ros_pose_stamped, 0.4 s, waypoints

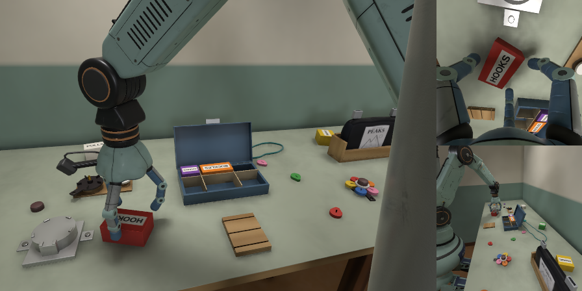R 331 332 44, 0 0 -100, 90 -44 -1, 85, tips 0 -62 146, 39 22 146, -39 23 146. Base. Camera -95 313 386, 84 -31 -44, -33 -94 4
pose: {position: {x: 0.3307, y: 0.3316, z: 0.0440}, orientation: {x: -0.848, y: -0.530, z: 0.001, w: 0.002}}
gripper: {position: 0.0848}
thumb: {thumb_x: 0.0000, thumb_y: -0.0620, thumb_z: 0.1464}
index: {index_x: 0.0387, index_y: 0.0221, index_z: 0.1465}
middle: {middle_x: -0.0385, middle_y: 0.0225, middle_z: 0.1463}
base: {forward: 0.0000, left: 0.0000, turn_left: 0.000}

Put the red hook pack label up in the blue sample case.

pose: {position: {x: 0.3311, y: 0.3320, z: 0.0358}, orientation: {x: -0.850, y: -0.527, z: 0.003, w: -0.001}}
gripper: {position: 0.0853}
index: {index_x: 0.0391, index_y: 0.0222, index_z: 0.1465}
middle: {middle_x: -0.0384, middle_y: 0.0221, middle_z: 0.1464}
